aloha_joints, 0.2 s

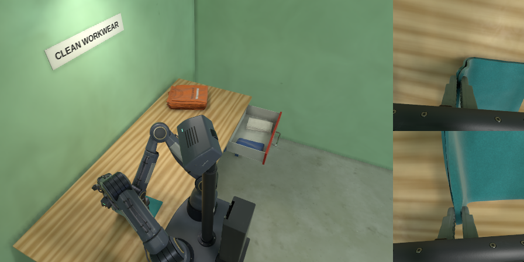R joints -15 51 26 115 -56 42 81, 339 23 910, 0 6 -100, 5 -100 -6, 11. L joints -31 59 -16 83 -11 49 32, 515 36 911, -1 6 -100, 6 -100 -6, 6. Torso joints 580. Base. Camera -226 523 2184, 32 -66 -68, -91 -42 -1
[-0.535, 1.022, -0.277, 1.444, -0.192, 0.860, 0.563, 0.05, -0.255, 0.894, 0.450, 2.015, -0.981, 0.730, 1.413, 0.10, 0.580, 0.000, 0.000, 0.000]

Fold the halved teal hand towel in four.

[-0.612, 1.080, -0.295, 1.350, -0.198, 0.958, 0.632, 0.06, -0.129, 0.812, 0.476, 2.092, -0.975, 0.668, 1.326, 0.05, 0.580, 0.000, 0.000, 0.000]
